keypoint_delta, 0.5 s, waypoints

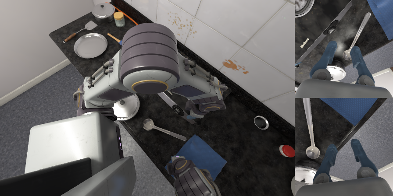R 119 561 -87, 0 100 0, 7 0 -100, 29. L 201 516 128, 0 100 0, -28 0 -96, 28. Base. Camera 739, 0 93 36, 100 0 0

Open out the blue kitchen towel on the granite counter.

R499500501500500499500500499 L499500501500500499500500499 B519459440
